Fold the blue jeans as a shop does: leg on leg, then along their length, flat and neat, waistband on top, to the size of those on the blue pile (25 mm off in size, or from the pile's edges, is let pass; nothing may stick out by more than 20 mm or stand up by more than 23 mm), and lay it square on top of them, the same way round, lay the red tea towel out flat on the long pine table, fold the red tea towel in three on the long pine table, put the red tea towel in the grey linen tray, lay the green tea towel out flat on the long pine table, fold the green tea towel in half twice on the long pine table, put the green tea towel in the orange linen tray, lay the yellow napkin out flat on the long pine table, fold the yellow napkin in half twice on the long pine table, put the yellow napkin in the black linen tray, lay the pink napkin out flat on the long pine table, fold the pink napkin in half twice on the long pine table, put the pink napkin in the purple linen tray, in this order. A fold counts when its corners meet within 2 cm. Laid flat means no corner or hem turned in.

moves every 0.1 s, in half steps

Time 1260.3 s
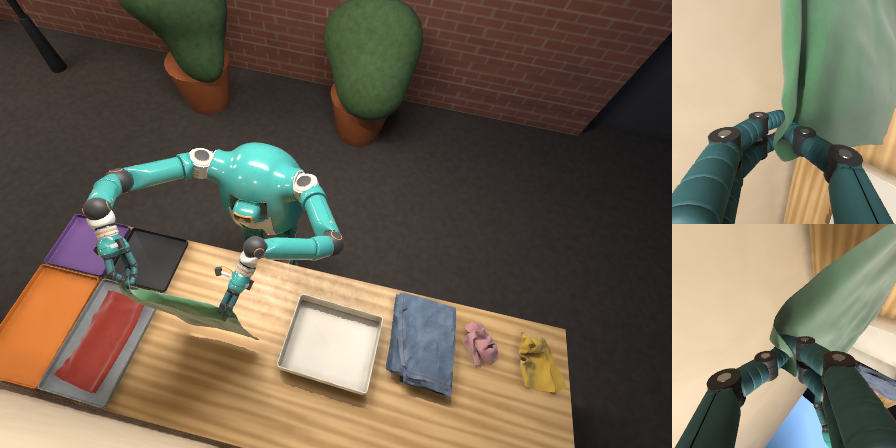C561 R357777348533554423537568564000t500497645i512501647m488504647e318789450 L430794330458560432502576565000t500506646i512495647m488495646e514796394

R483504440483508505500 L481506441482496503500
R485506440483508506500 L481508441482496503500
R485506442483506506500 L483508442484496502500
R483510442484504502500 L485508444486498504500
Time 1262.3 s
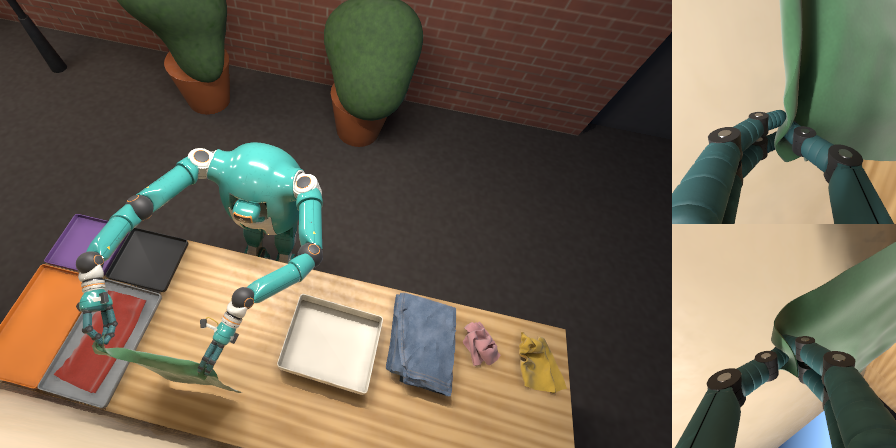C561 R346786307528528408541583538000t500497645i512502647m488504647e337800429 L420802290456532417492591540000t500506646i512495647m488495646e496808388

hold
hold
hold
E500507
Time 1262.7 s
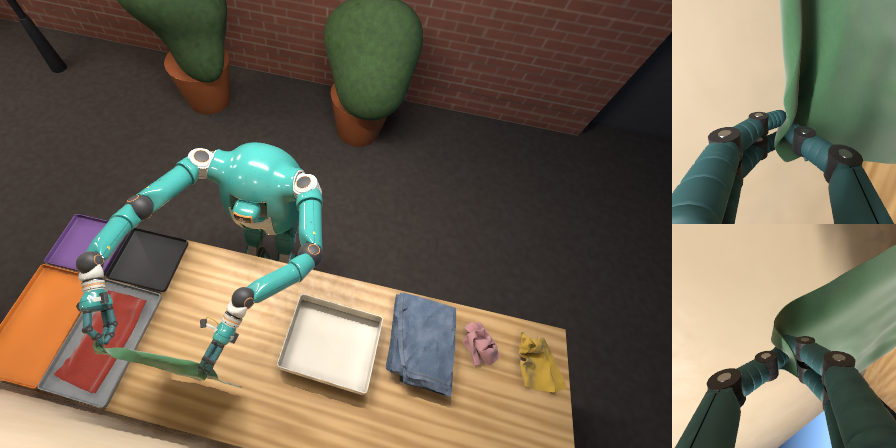C561 R346786307528528408541583538000t500497645i512502647m488504647e337800429 L420802290455532417492591540000t500506646i512495647m488495646e496808388

E500527
E500549
E500558
E500545
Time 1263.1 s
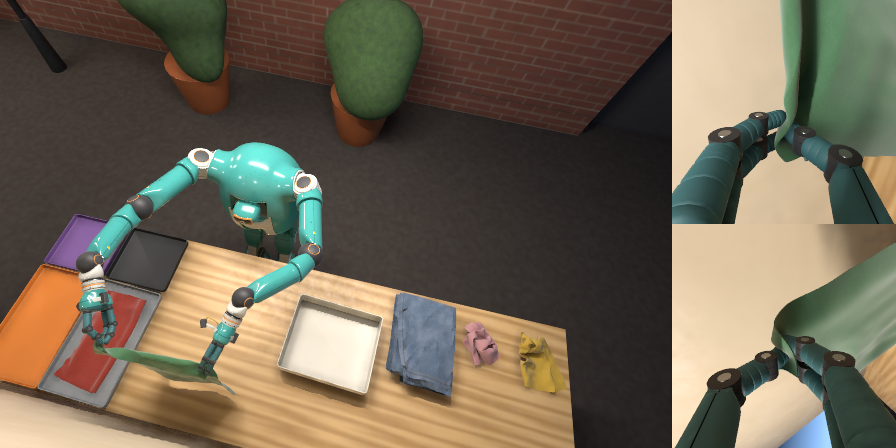C561 R346786307528528408541583538000t500497645i512502647m488504647e337800429 L420802290456532417492591540000t500506646i512495647m488495646e496808388

hold
hold
hold
hold
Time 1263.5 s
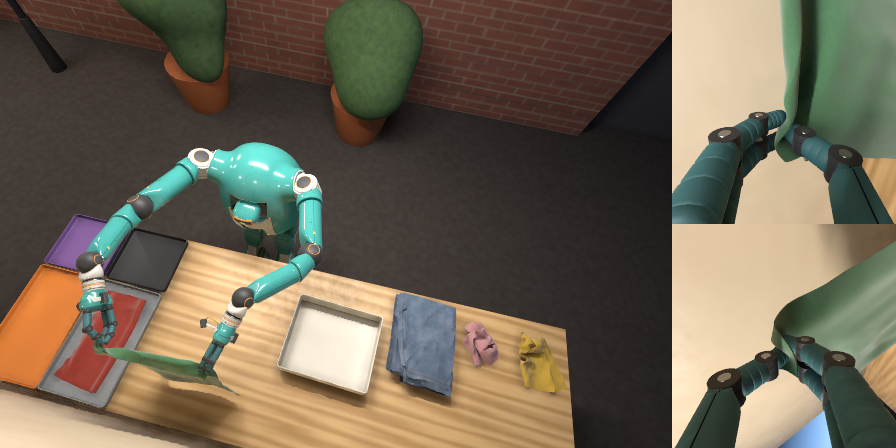C561 R346786307528528408541583538000t500497645i512502647m488504647e337800429 L420802290456532417492591540000t500506646i512495647m488495646e496808388

hold
hold
hold
hold
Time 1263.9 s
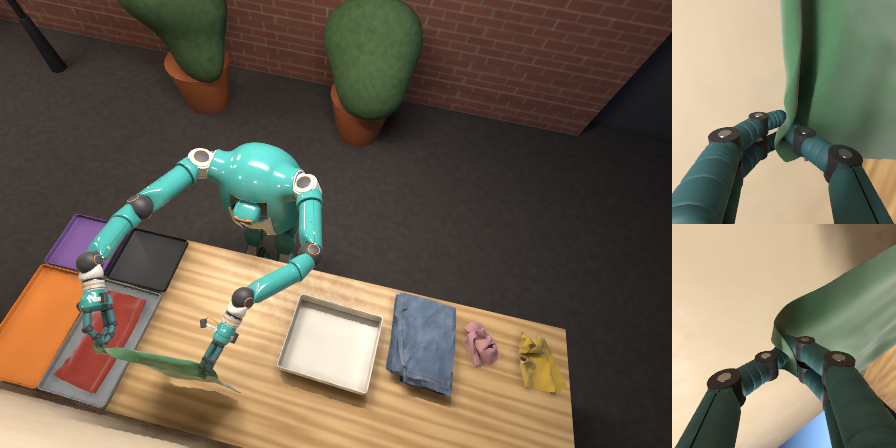C561 R346786307528528408541583538000t500497645i512502647m488504647e337800429 L420802290456532417492591540000t500506646i512495647m488495646e496808388

hold
hold
hold
hold
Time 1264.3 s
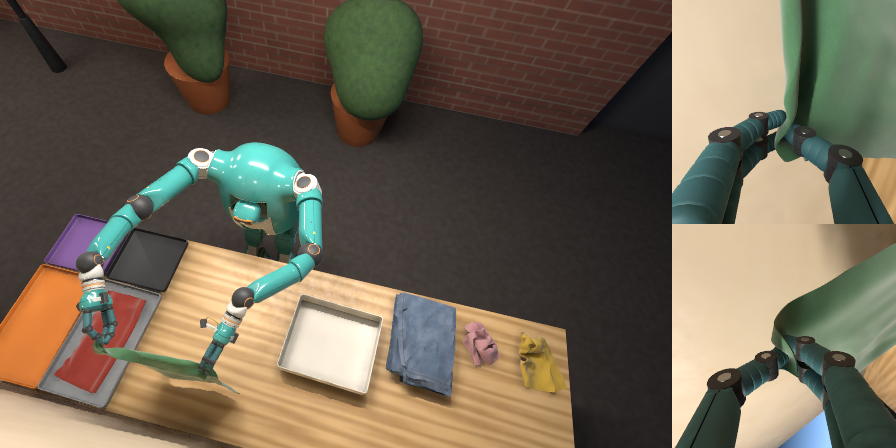C561 R346786307528528408541583538000t500497645i512502647m488504647e337800429 L420802290456532417492591540000t500506646i512495647m488495646e496808388

hold
hold
hold
hold
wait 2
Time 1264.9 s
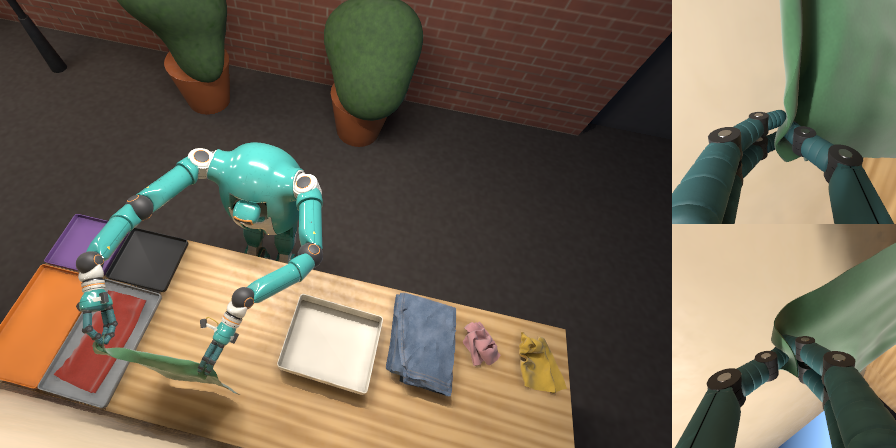C561 R346786307528528408541583538000t500497645i512502647m488504647e337800429 L420802290456532417492591540000t500506646i512495647m488495646e496808388

hold
hold
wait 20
R500508500 L500510500
R500518502 L500520502
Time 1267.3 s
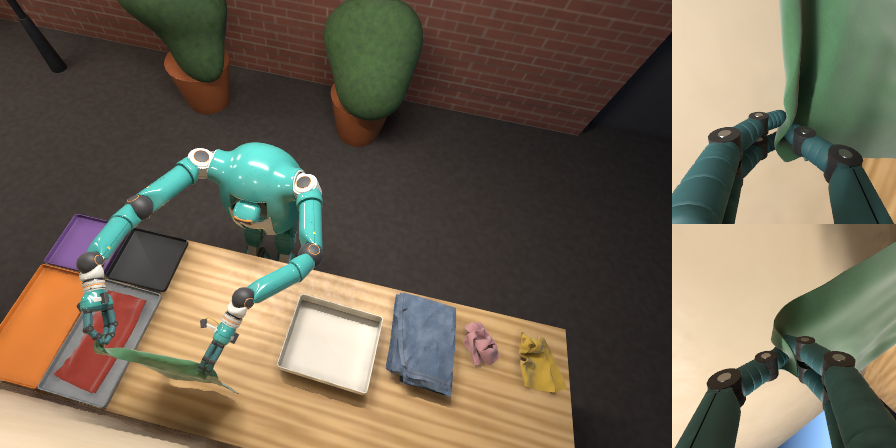C561 R346787307528528408541583538000t500497645i512502647m488504647e337800429 L420804290456532417492591540000t500506646i512495647m488495646e497809388

R501534506 L501534506
R501542510 L501542510
R504550517502500500500 L504552515502500500500
R506550525502500501500 L506552525504500499500
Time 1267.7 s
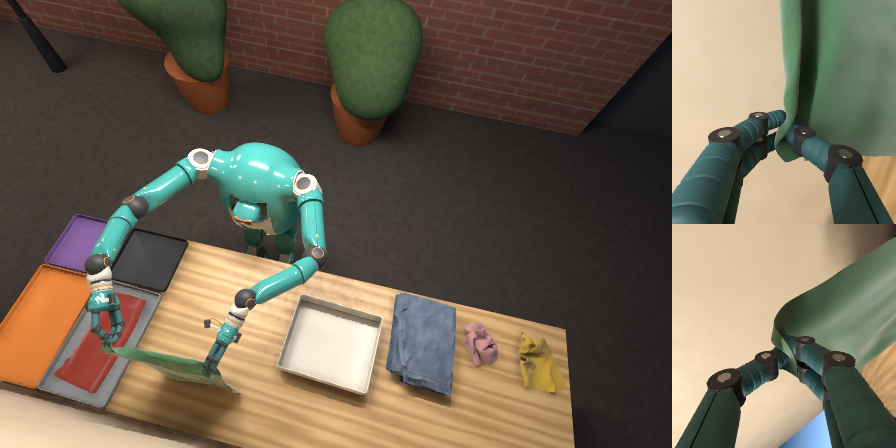C561 R347797310528529408541583538000t500497645i512502647m488504647e329806432 L420814293456533417492591541000t500506646i512495647m488495646e501814388

R508546539505500503500 L510548539505500497500
R509544551507500502500 L512544548507500496500
R510542555509500502500 L513544552507500496500
R512544553509500502500 L513546550507500496500
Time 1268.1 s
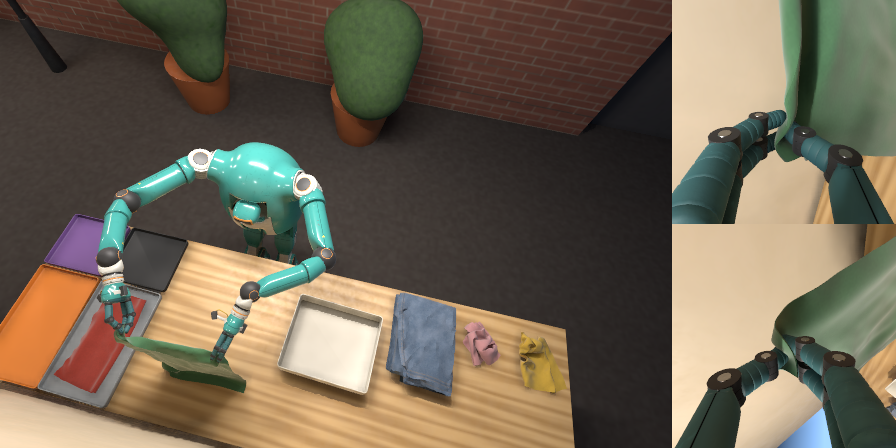C561 R349806321527534410540582542000t500497645i512502647m488504647e318810441 L423823304457538418495589545000t500506646i512495647m488495646e509818389

R515540550509500502500 L512544546509500496500
R515538552511500503500 L510542545509500496500
R513538552511498503500 L510540547509500494500
R513542550511498503500 L508542547511500493500
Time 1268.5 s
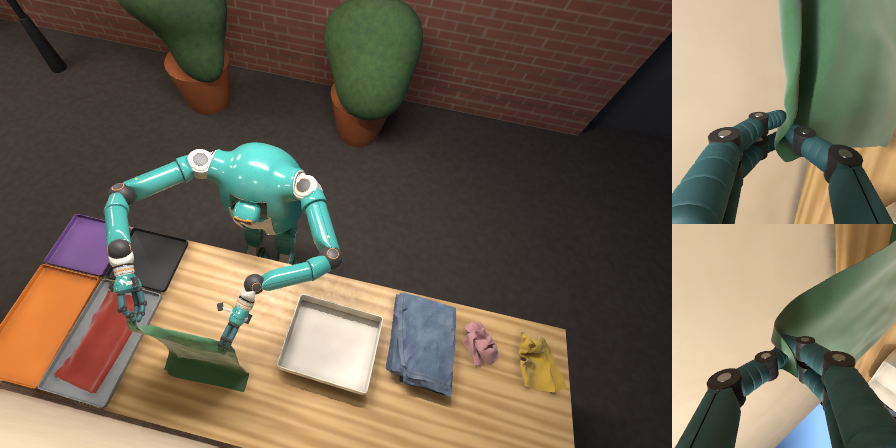C561 R352815332526541413538579548000t500497645i512502647m488504647e311811450 L425833314459545421498586550000t500506646i512495647m488495646e515821391

R512544548511500501500e477498533 L508542546511500495500
R510546547511500501500e479496532 L508542546509502496500
R511544549509500504500 L510542545509500496500
R511542551509500504500 L510542545509500496500
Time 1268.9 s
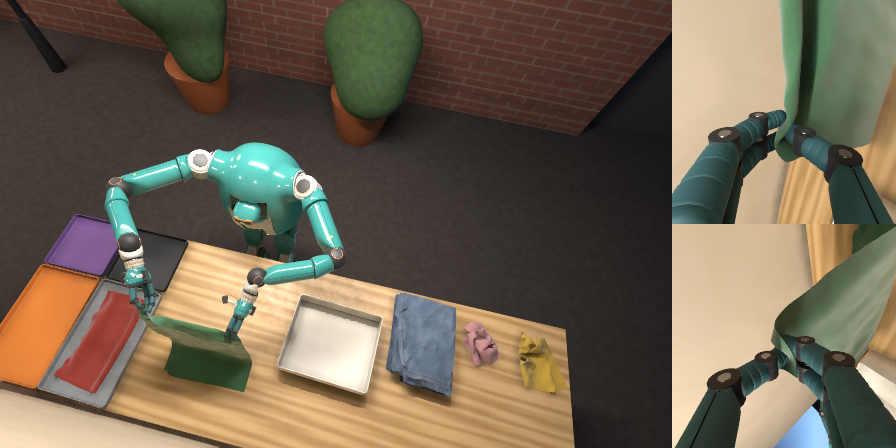C561 R354825343525547416536576553000t500497645i512501647m488504647e306811457 L427842324460552424500583556000t500506646i512495647m488495646e520823392

R511544551511500503500 L510540547509500496500
R513546548509500502500 L512538546509500496500
R514544548509500502500 L512538545507500496500
R514544548509498502500 L511542543507500496500
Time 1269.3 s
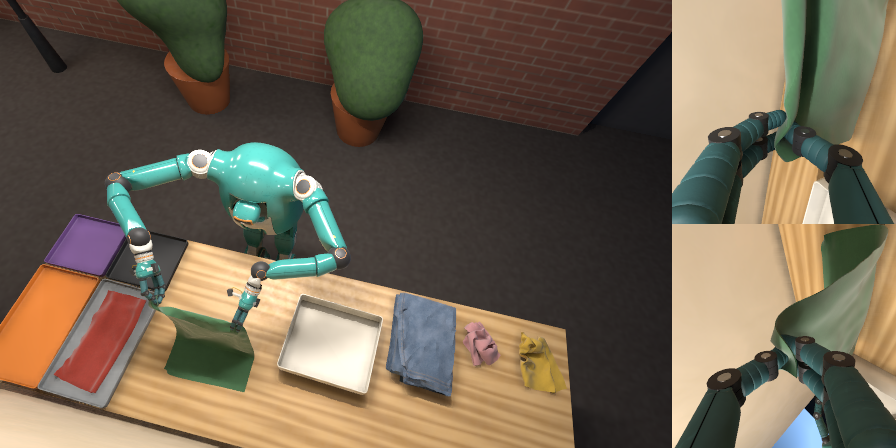C561 R357835354524553419535573559000t500497645i512501647m488504647e303812463 L429851334461557428503579561000t500506646i512495647m488495646e523825394

R512544548509498502500 L510540541507500496500
R510544547507500502500 L510540541507500496500
R510544547507500502500 L509540541507500496500
R512544546509500502500 L509540543507500496500
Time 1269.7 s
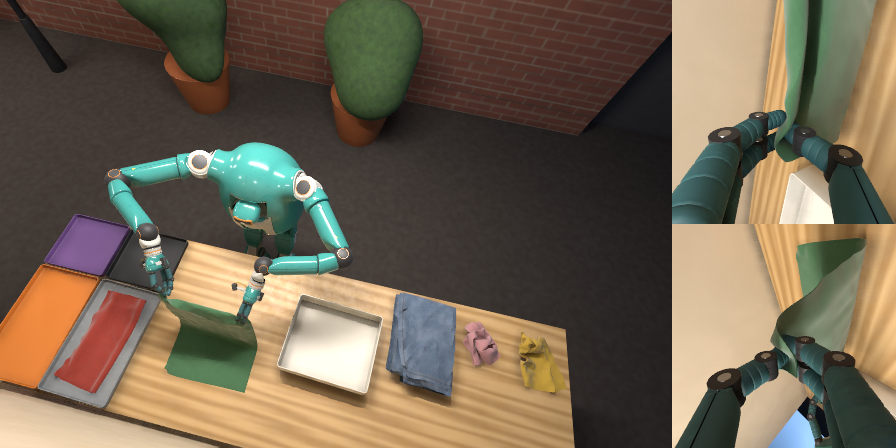C561 R359845364524558422534571562000t500497645i512501647m488504647e300814469 L431860343463562431505576565000t500506646i512495647m488495646e526828396

R511538543509500502500e493498520 L508536539507500496500
R507530535507500502500e494496518 L506530531505500497500e506518507
R505522526e497498511 L505522521503500497500e503516505
R505520517504500501500 L504516514
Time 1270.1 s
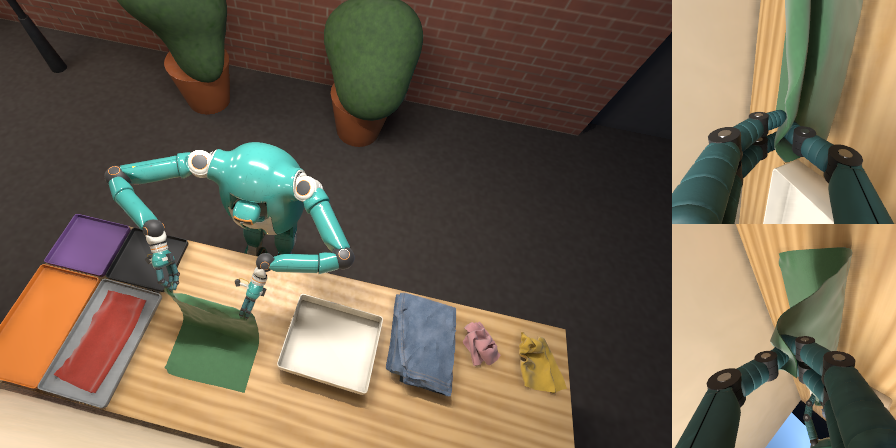C561 R361851371523561424533569565000t500497645i512501647m488504647e299814472 L433866349465565433507573568000t500506646i512495647m488495646e528832397

R502510508 L502508506502500499500
hold
L500500500
hold
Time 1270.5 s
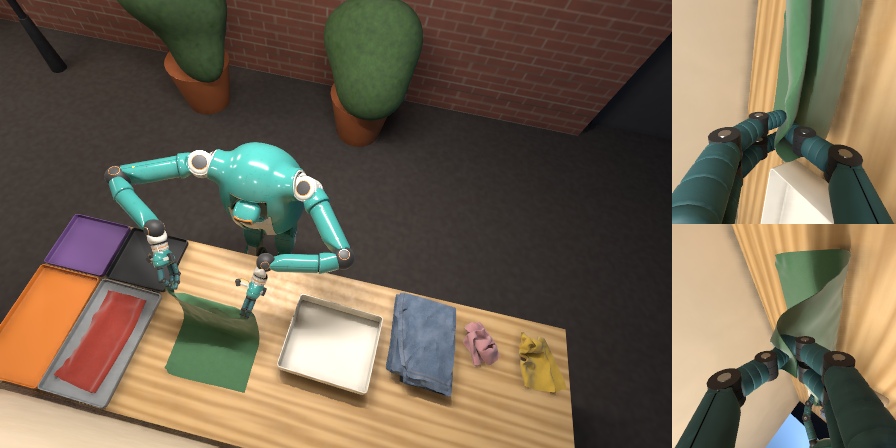C561 R361852372523562425533568566000t500497645i512501647m488504647e299814473 L433867350465566433507573568000t500506646i512495647m488495646e528832397

hold
hold
hold
L501498502
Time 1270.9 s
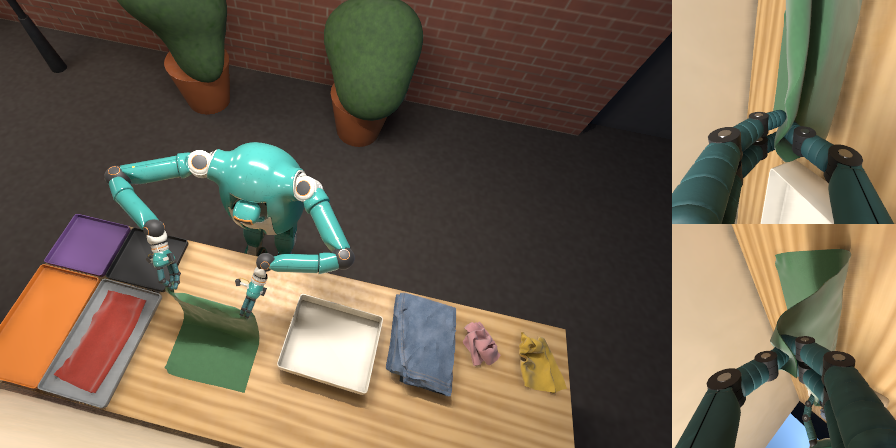C561 R361852372523562425533568566000t500497645i512501647m488504647e299814473 L433867350465566433507573568000t500506646i512495647m488495646e528832397

hold
hold
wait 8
R500500498 L500500498 B499500500
R499500496 L499500494 B498500500
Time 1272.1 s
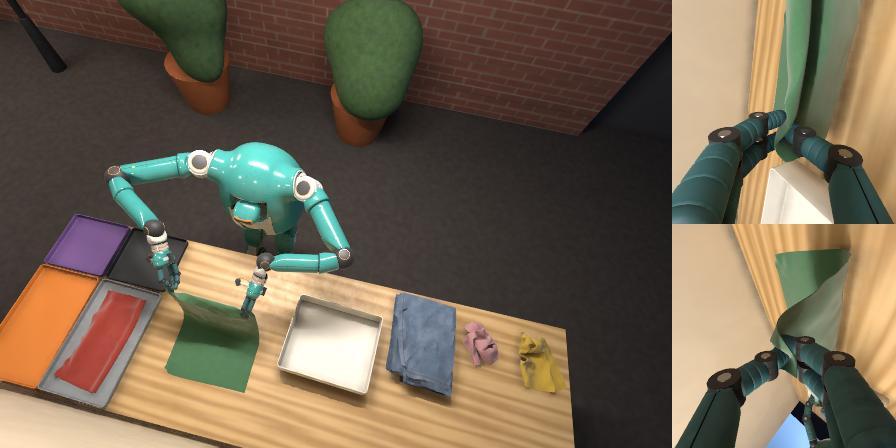C561 R361852372523562425533568566000t500497645i512501647m488504647e299814473 L433866350465566433507573568000t500506646i512495647m488495646e528832397

R500500494 L498500494 B496499500
R500500492 L500500492 B495499500
R498500490 L498500490 B494499500
R498498486 L498498486 B493499500
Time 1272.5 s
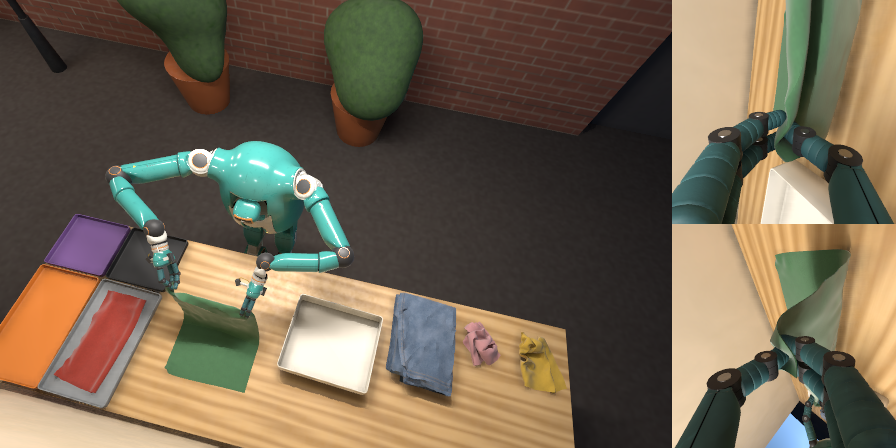C561 R361852372523562425533568566000t500497645i512501647m488504647e300814473 L433866350465566433507573568000t500506646i512495647m488495646e527832399

R500500484 L500500484 B492499500
R498500484 L499500482 B491498501
R497500482 L497500482 B490498501
R496498478 L497498480 B489498500
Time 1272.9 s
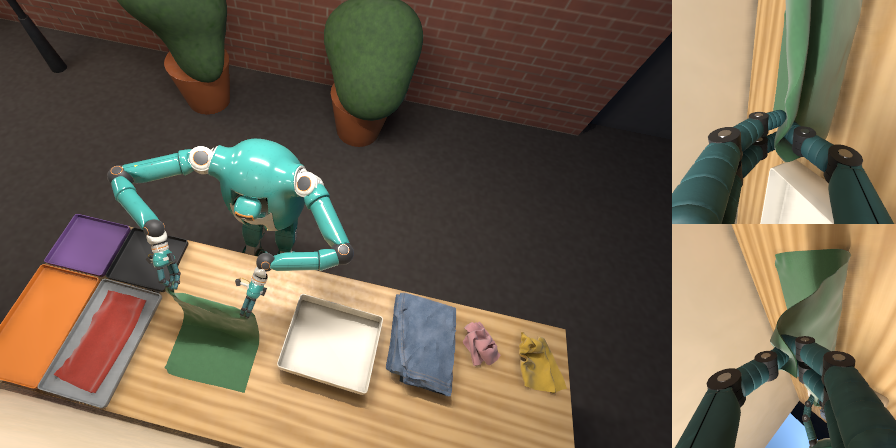C561 R361852372523562425533568566000t500497645i512501647m488504647e301815474 L433866350465566433506573568000t500506646i512495648m488495646e527832402

R496498476 L498500476 B488498500
R498500476 L497500474 B487498500
R498502476 L497500474500502500500 B486498501
R497500474 L497500474 B485498501
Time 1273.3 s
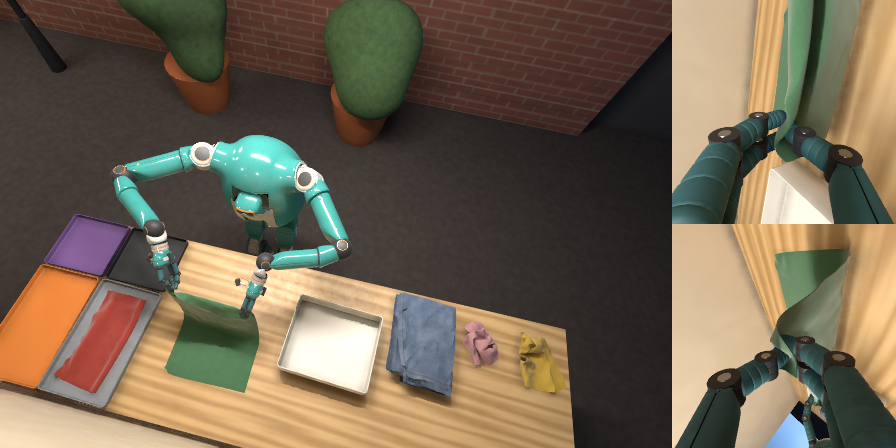C561 R361852372523562425532568566000t500497645i512501647m488504647e303816476 L433866350465566434507573568000t500506646i512495648m488495646e526832407

R497498472 L497500472 B485497500
R496500470 L496500470 B485497500
R496500470 L496498468 B484497500
R496500470 L496500468 B484498501
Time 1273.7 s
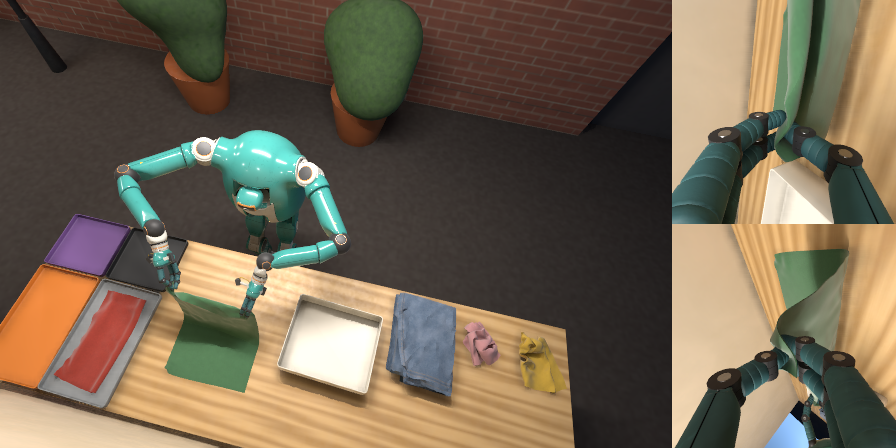C561 R361852372523562425532568566000t500497645i512501647m488504647e306818478 L433866350464566434507573568000t500506646i512495648m488495646e524831413

R496498470 L496500470 B484498501
R496500468 L498500469 B483497501
R496500468500502500500e513498478 L498500468 B483497500
R494498468e513496478 L494498468 B483497500
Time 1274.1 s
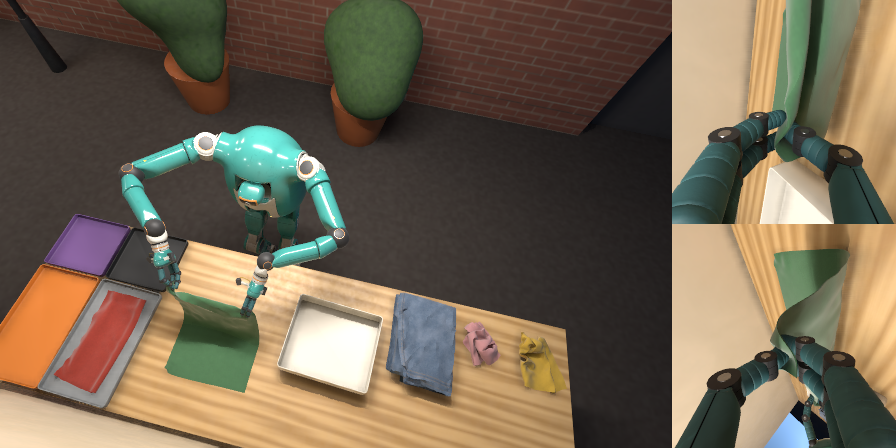C561 R361852372523562425533568566000t500497645i512501647m488504647e309818480 L433867351465566434507573568000t500506646i512495648m488495646e522831420

R496498468 L496498468 B483497500
R498502469 L498502468 B484497501
R497498470 L497498470 B484497501
R497498470 L497498470 B484498501
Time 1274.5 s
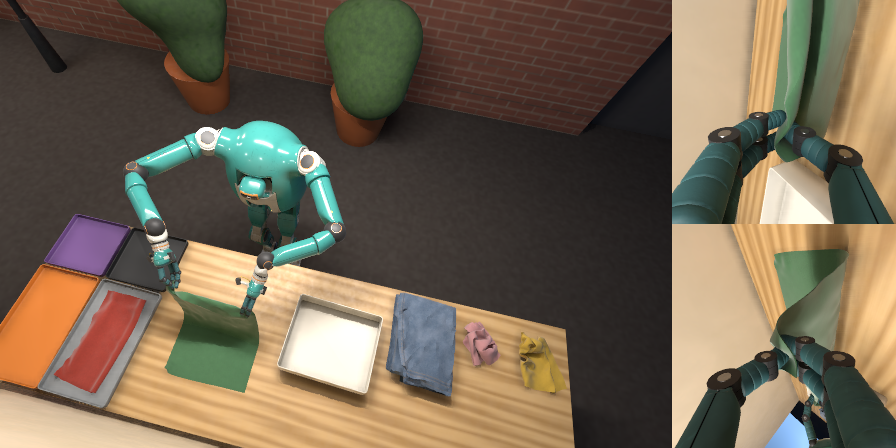C561 R361852373523562425533568566000t500497645i512501647m488504647e313819483 L433866351465566434507573568000t500506646i512495648m488495646e519831426

R497500472 L497500472 B485498500
R498500474 L497500472 B486498500
R497500472 L497502472 B486497500
R496500474 L496500474 B486497500
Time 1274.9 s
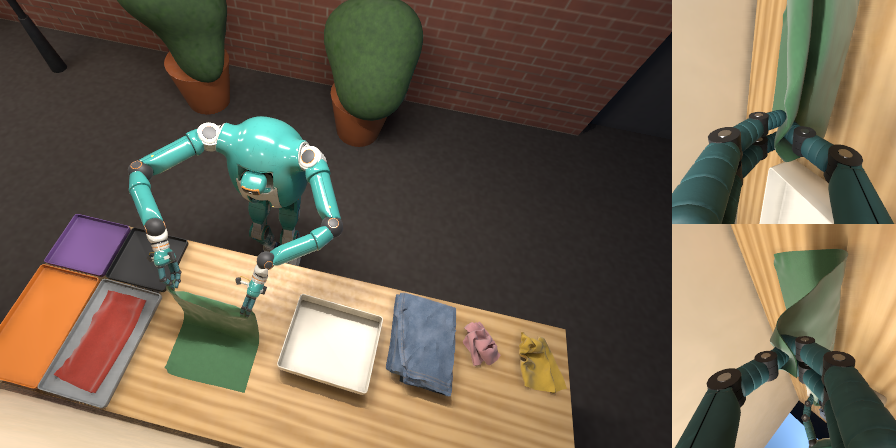C561 R361852373523562425533568566000t500497645i512501647m488504647e317820485 L433866351465566434507573568000t500506646i512495648m488495646e516831431

R497498478 L499498478 B487498501
R497498480 L499498480498502500500 B489498501
R501500479 L499502478 B490498500
R497502478 L497502480500500500500 B490499500
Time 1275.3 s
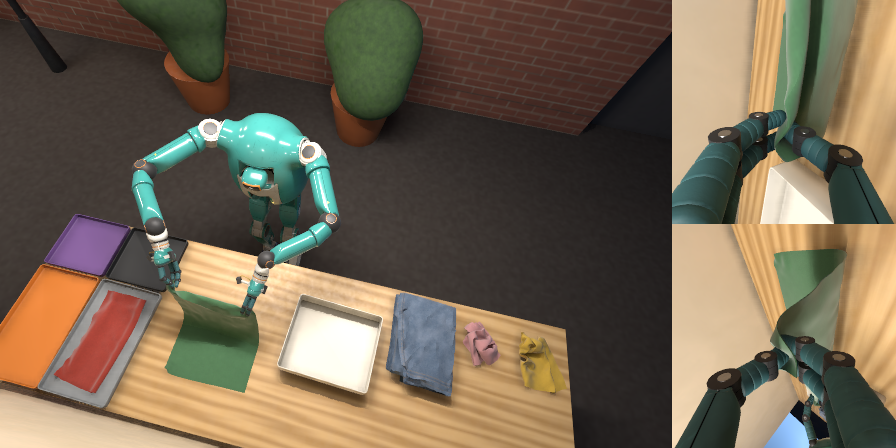C561 R362851373523562425532568566000t500497645i512501647m488504647e320820487 L433866352464565433507573568000t500506646i512495648m488495646e514831435

R496502483 L496500484 B491499500
R499498488 L499498488 B493499500
R500500490 L499500488 B494499500
R497502488 L499502488 B495499500
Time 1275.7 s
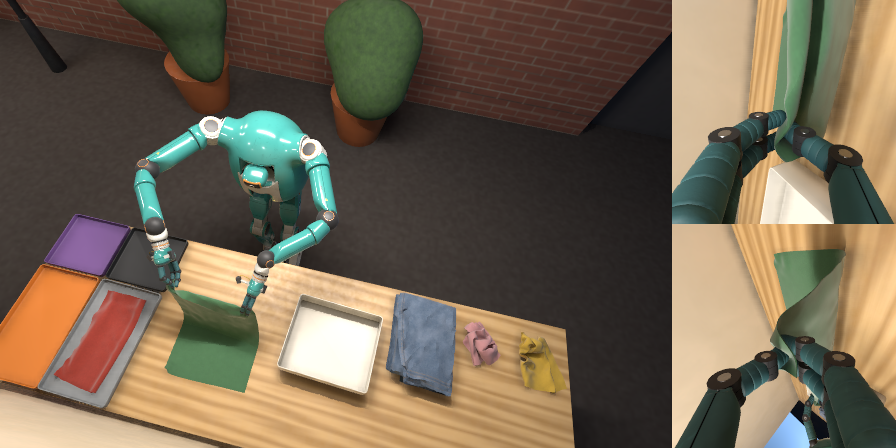C561 R362851374523562425533568566000t500497645i512501647m488504647e322821488 L433866352464565433507573568000t500506646i512495648m488495646e512830438

R498502492 L500502492 B496499500
R499498496 L500498494 B497499500
hold
R500500498
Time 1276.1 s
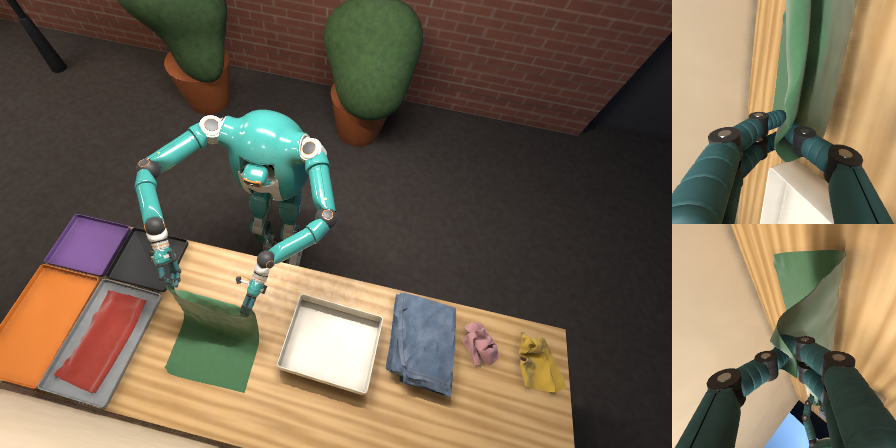C561 R361851374523562425533568566000t500497645i512501647m488504647e323821488 L433866352464565433507573568000t500506646i512495648m488495646e511830439

hold
hold
hold
hold
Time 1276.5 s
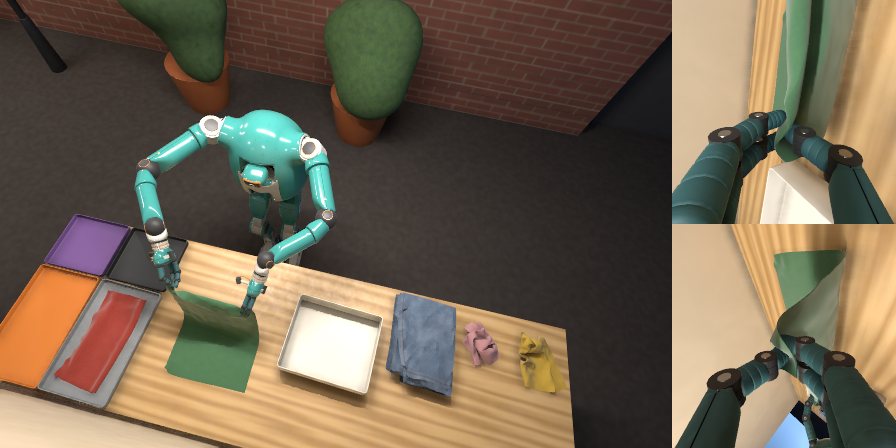C561 R361852374523562425533568566000t500497645i512501647m488504647e323821488 L433866352464565433507573568000t500506646i512495648m488495646e511830439

hold
hold
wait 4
R501502504 L501502504
R502506510 L502506510
